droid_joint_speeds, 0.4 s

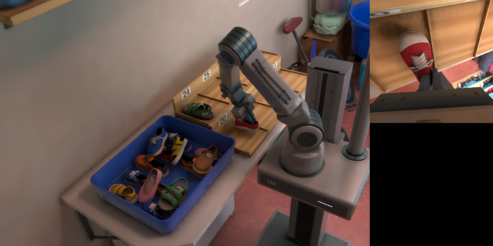R joints 62 32 -49 133 3 35 -14, -96 -286 85, -30 28 -91, -94 7 34, 6. Torso joints 608. Base. Camera 1026 307 1076, -59 -52 -61, -58 80 -12

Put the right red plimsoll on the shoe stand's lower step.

[0.15, 0.20, 0.18, -0.07, 0.15, -0.12, 0.00, 1.00, 0.000, 0.000, 0.000, 0.000]
